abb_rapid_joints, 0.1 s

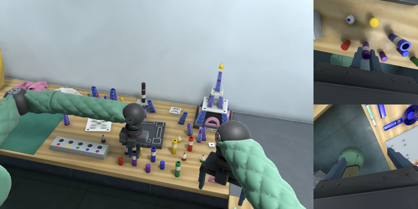R joints -3 115 19 125 -61 87 -141, 537 -442 1049, 0 0 -100, 0 -100 0, 110. L joints 91 27 -87 105 -88 93 -86, 714 -27 860, 0 0 -100, 28 -96 0, 20. Torso joints 480. Base. Camera -110 -560 1767, 74 39 -55, 48 -87 3
T_ROB_R: MoveAbsJ [-3.2,114.9,18.9,124.8,-61.4,87.3,-141.0], vmax, fine, tool0;
T_ROB_R: g_MoveTo 110.0;
T_ROB_L: MoveAbsJ [91.1,27.1,-86.5,105.3,-88.5,93.4,-85.6], vmax, fine, tool0;
T_ROB_L: g_MoveTo 20.2;
Set_torso [480.3];
Set_base [0.0,0.0,0.0];

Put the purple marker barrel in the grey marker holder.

T_ROB_L: MoveAbsJ [91.4,27.0,-86.3,105.2,-88.1,93.8,-85.6], vmax, fine, tool0;
T_ROB_L: g_MoveTo 0.0;
Set_base [-0.1,-0.2,0.0];
